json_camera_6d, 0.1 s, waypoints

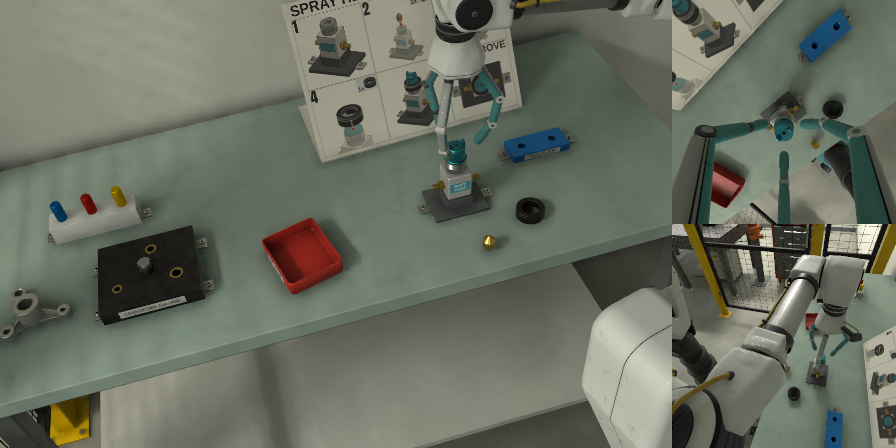R 197 -137 1162, 12 68 72, 56 56 -62, 55, tips 0 -34 199, 29 17 199, -30 17 199. Base. Camera 1769, -12 -68 -73
{"arm": {"position": [0.197, -0.137, 1.162], "rotation": [0.823, -0.475, 0.311, 0.555, 0.557, -0.618], "gripper": 0.055, "thumb": [0.000, -0.034, 0.199], "index": [0.029, 0.017, 0.199], "middle": [-0.030, 0.017, 0.199]}, "base": [0.000, 0.000, 0.000]}

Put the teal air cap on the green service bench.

{"arm": {"position": [0.200, -0.127, 1.173], "rotation": [0.829, -0.467, 0.309, 0.548, 0.565, -0.617], "gripper": 0.056, "thumb": [0.000, -0.034, 0.199], "index": [0.029, 0.018, 0.199], "middle": [-0.029, 0.017, 0.199]}, "base": [0.000, -0.001, 0.001]}
